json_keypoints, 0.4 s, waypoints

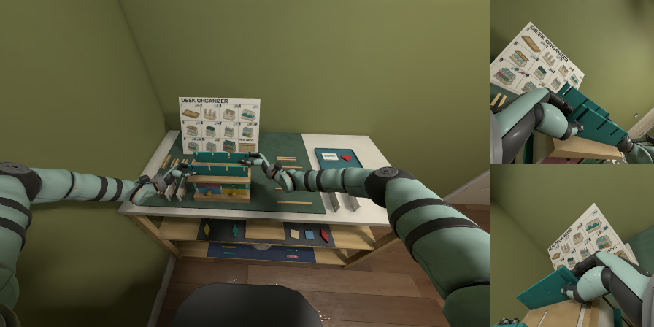R 581 31 979, 1 100 0, 100 -1 0, 1, tips 13 32 104, 19 46 105, 3 46 105. L 511 208 979, 0 -100 0, -100 0 0, 1, tips 13 -31 104, 17 -45 105, 3 -46 105. Base. Camera 108 4 1443, 69 3 -72, 4 -100 0
{"right": {"points": [580.4, -88.6, 979.1, 570.6, 31.4, 979.0, 591.7, 31.3, 979.1], "thumb": [13.0, 32.2, 104.3], "index": [18.8, 45.6, 105.2], "middle": [3.5, 46.2, 105.2]}, "left": {"points": [511.8, 327.8, 979.7, 500.7, 207.8, 979.2, 522.1, 207.7, 979.3], "thumb": [12.6, -31.4, 104.2], "index": [17.2, -44.9, 104.8], "middle": [3.2, -45.9, 105.0]}, "base": [0.0, 0.0, 0.000]}

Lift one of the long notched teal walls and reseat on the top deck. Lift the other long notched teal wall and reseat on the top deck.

{"right": {"points": [580.5, -89.2, 988.6, 571.3, 30.9, 987.7, 591.3, 30.7, 987.7], "thumb": [14.6, 46.7, 98.0], "index": [17.4, 36.1, 101.4], "middle": [4.0, 41.8, 102.9]}, "left": {"points": [511.6, 327.9, 988.5, 501.2, 208.0, 988.0, 521.2, 207.9, 988.1], "thumb": [13.8, -45.3, 99.1], "index": [16.6, -36.1, 101.2], "middle": [3.6, -42.0, 103.2]}, "base": [-0.5, 0.0, 0.000]}
